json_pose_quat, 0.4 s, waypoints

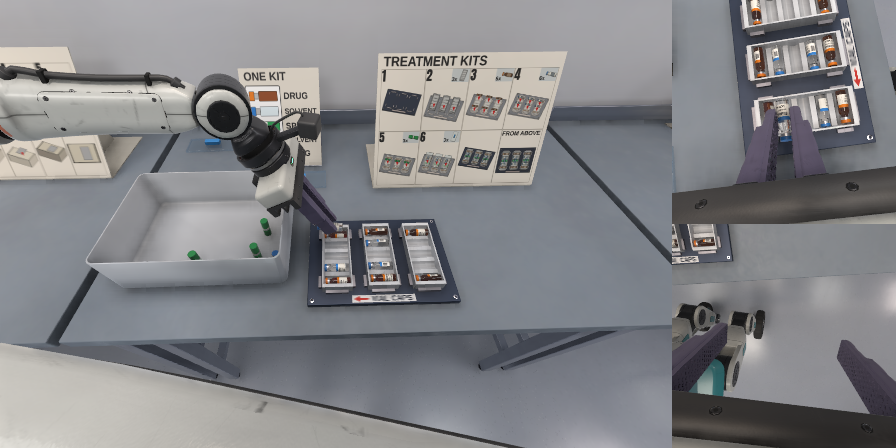R 290 -329 323, 0 0 -100, 0 -100 0, 128. L 444 81 97, 9 -46 -88, -98 -19 0, 15. Base. Head 10 52. Camera 144 13 488, 60 11 -79, 17 -98 0
{"right": {"position": [0.290, -0.329, 0.323], "rotation": [0.000, -1.000, 0.000, 0.000], "gripper": 0.128}, "left": {"position": [0.444, 0.081, 0.097], "rotation": [0.154, 0.750, -0.616, 0.186], "gripper": 0.015}, "base": [0.000, 0.000, 0.000], "head": [0.175, 0.910]}

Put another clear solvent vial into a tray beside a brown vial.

{"right": {"position": [0.290, -0.329, 0.322]}, "left": {"position": [0.444, 0.069, 0.046], "rotation": [0.169, 0.745, -0.609, 0.212], "gripper": 0.009}}
